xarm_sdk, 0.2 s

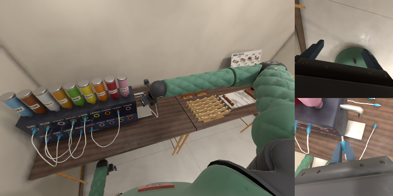R 595 -140 1072, 45 22 -87, 44 -90 0, 12. L 439 243 429, 0 0 -100, 0 -100 0, 110. Base. Camera 136 -26 1611, 66 -19 -72, -28 -96 0
right.set_servo_cartesian([594.9, -140.0, 1071.5, -179.8, -29.8, 25.7])
right.set_gripper_position(95)
left.set_servo_cartesian([439.5, 242.5, 428.8, -179.9, 0.1, 0.0])
left.set_gripper_position(850)
base.move(0.0, 0.0, 0.0)

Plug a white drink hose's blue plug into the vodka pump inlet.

right.set_servo_cartesian([586.2, -99.7, 1065.4, -179.4, -30.0, 25.9])
right.set_gripper_position(0)
left.set_servo_cartesian([439.5, 242.6, 428.8, -179.9, 0.1, 0.0])
